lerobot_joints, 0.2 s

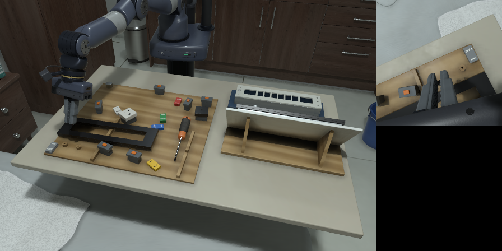R joints 13 80 5 0 69 0, 826 -181 129, 41 -10 -91, -23 -97 0, 8. Torso joints 492. Base. Camera 1493 271 715, -76 -10 -64, -14 99 0
{"j1.pos": 13.3, "j2.pos": 80.5, "j3.pos": 5.2, "j4.pos": -0.2, "j5.pos": 69.3, "j6.pos": 0.1, "grip.pos": 7, "t1.pos": 492.1, "forward.pos": 0.0, "left.pos": 0.0, "turn_left.pos": 0.0}

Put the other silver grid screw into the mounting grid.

{"j1.pos": 13.2, "j2.pos": 80.4, "j3.pos": 5.3, "j4.pos": -0.2, "j5.pos": 69.2, "j6.pos": 0.2, "grip.pos": 0, "t1.pos": 492.1, "forward.pos": 1.6, "left.pos": 16.1, "turn_left.pos": 0.0}
